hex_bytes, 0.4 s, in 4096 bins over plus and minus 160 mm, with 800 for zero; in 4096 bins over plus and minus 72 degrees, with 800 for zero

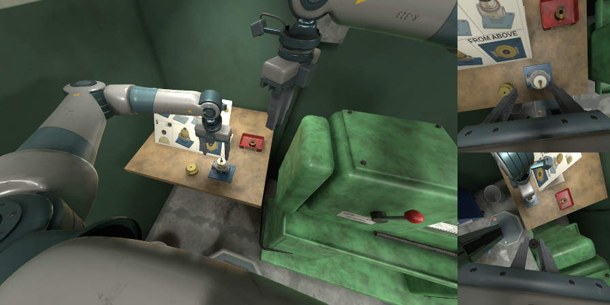R 124 296 335, 0 100 0, 73 0 68, 25. L -57 567 429, 0 100 1, 96 0 -28, 88. Base. Head 18 52. Camera 1559, 0 79 61, 100 0 0

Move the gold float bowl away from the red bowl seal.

8097F87FF800800800E0C6D73BB9488008008004F7800800800800800
